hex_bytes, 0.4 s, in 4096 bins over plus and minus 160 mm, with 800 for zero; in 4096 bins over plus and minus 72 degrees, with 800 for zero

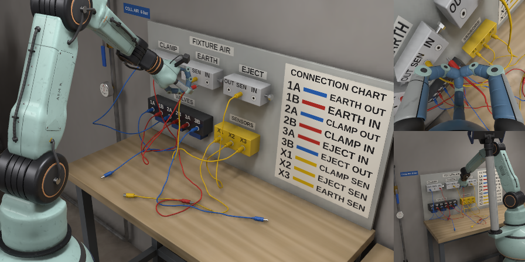R -22 558 1375, 65 65 39, -33 71 -63, 1, tips 0 -7 130, 9 3 133, -8 4 133. Base. Camera 880, 0 46 89, 100 0 0

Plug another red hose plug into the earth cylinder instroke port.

7FF7258FC805801801FFF800800800800800800800800800800800800
